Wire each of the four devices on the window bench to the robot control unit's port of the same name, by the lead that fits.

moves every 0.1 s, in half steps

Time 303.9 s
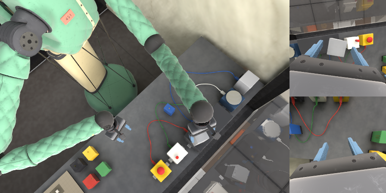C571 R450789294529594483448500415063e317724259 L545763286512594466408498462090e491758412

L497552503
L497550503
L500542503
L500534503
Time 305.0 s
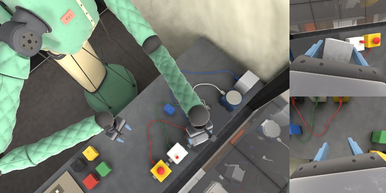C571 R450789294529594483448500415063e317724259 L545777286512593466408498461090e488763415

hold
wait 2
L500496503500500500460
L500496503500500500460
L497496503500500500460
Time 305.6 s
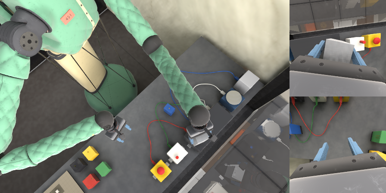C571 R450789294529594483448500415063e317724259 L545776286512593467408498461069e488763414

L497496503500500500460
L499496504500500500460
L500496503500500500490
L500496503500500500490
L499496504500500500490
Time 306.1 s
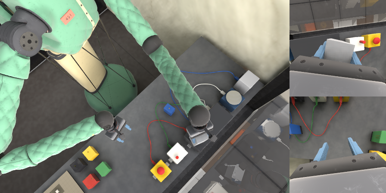C571 R450789294529594483448500415063e317724259 L545776285512593467408498461060e488763414

L499496504
hold
L494488506
L487474510
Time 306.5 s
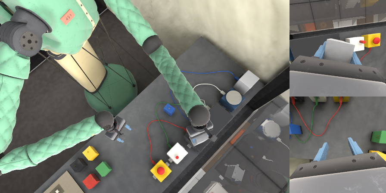C571 R450789294529594483448500415063e317724259 L545776286512593467408498461060e488763414

L471466522
L450472537
L431484547
L421492552
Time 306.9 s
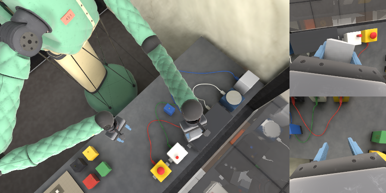C571 R450789294529594483448500415063e317724259 L536772292512593467408498461060e485769419

L414496553
L417498550
L419498549
L417498553
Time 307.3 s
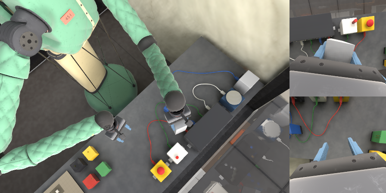C571 R450789294529594483448500415063e317724259 L519772302513593466408499461060e478780427

L414498556
L413498555
L414498553500502500500
L413498555
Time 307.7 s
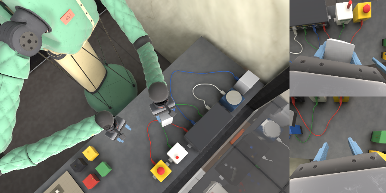C571 R450789294529594483448500415063e317724259 L502772313513593466408499462060e471789434

L413500555
L413500555
L421516549
L438542540
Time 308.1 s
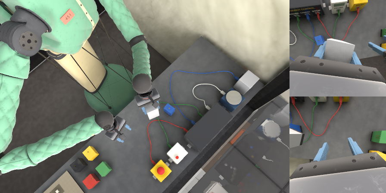C571 R450789294529594483448500415063e317724259 L485773323513593466407499462060e462797442

L459568527
L480582514
L494584506
L499576501
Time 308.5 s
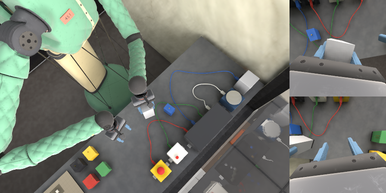C571 R450789294529594483448500415063e317724259 L479790327512593466407499462060e456803452

L500558503
L499546504
L497528503
hold
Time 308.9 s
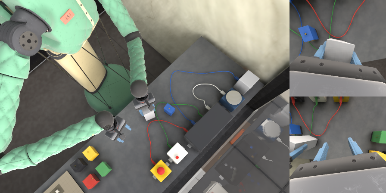C571 R450789294529594483448500415063e317724259 L479801327512593466407498462060e454805456

hold
L500494503
hold
L500500503
L500506503
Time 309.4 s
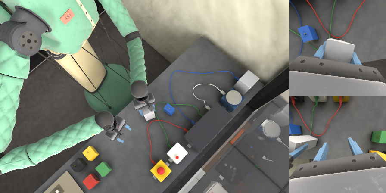C571 R450789294529594483448500415063e317724259 L480801326512593466407498462060e454805457

L499510504
L497512503
L497510503
hold
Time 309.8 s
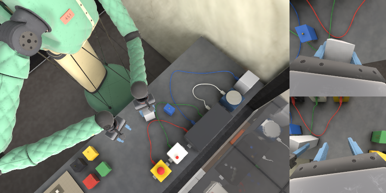C571 R450789294529594483448500415063e317724259 L479804326512593466407498462060e453806458

hold
L500496503
hold
hold
hold
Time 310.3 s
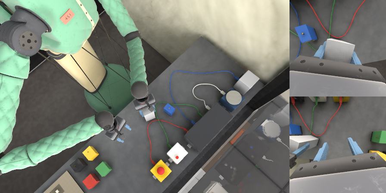C571 R450789294529594483448500415063e317724259 L480804326512593466407498462060e453806457

L497496503500500500524
hold
hold
L500498503
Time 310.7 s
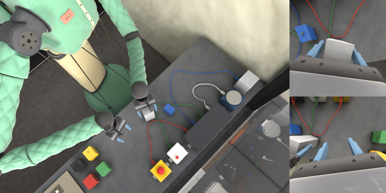C571 R450789294529594483448500415063e317724259 L479804326512593467407498462084e453806457

hold
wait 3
L497490506
L496472513
L493450521
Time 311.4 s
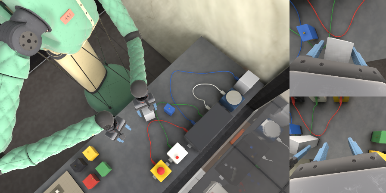C571 R450789294529594483448500415063e317724259 L479801328512593467407498462084e454806457

L489428528
L488420538
L489422557
L491432569
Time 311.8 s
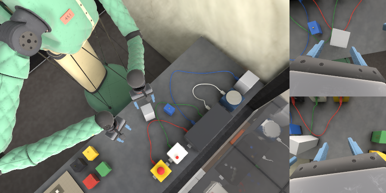C571 R450789294529594483448500415063e317724259 L477785337512593466407498462084e455805458

L492444574
L495456565
L495464554
L498476537
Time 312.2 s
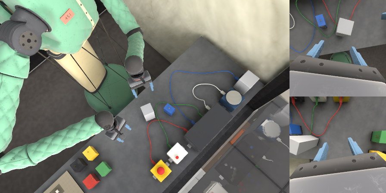C571 R450789294529594483448500415063e317724259 L476777349512593466407498462084e456806463

L497488520
hold
hold
hold
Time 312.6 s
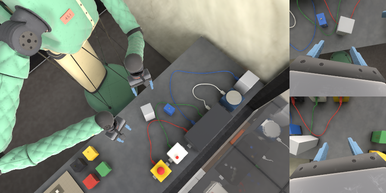C571 R450789294529594483448500415063e317724259 L476776350512593467407498462084e457806464

hold
hold
hold
hold
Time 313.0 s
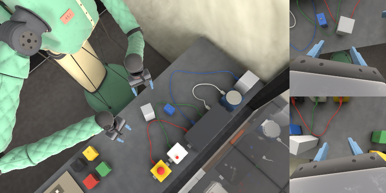C571 R450789294529594483448500415063e317724259 L476776350512593467407498462084e457806464

done
